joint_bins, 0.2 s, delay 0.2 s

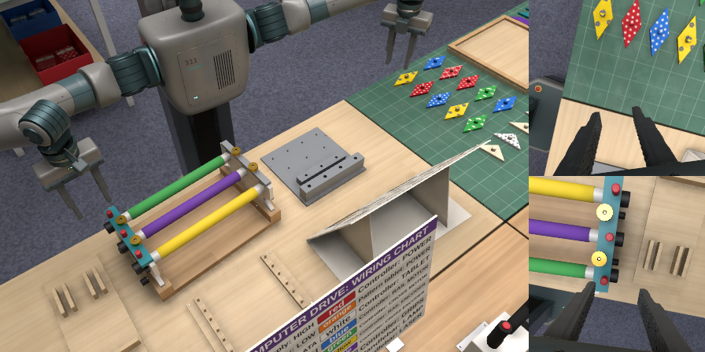R joints 119 74 -89 112 -70 113 34, 451 -456 1077, 0 0 -100, 15 -99 0, 62. L joints 121 83 -89 117 109 -116 -21, 397 498 1059, 0 0 -100, 87 50 0, 45. Torso joints 604. Base. Camera 1224 -378 1902, -58 28 -76, 49 87 -6

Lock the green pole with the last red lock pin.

163 129 92 113 126 129 108 171 128 128 128 127 128 128 128 90 127 128 128 128
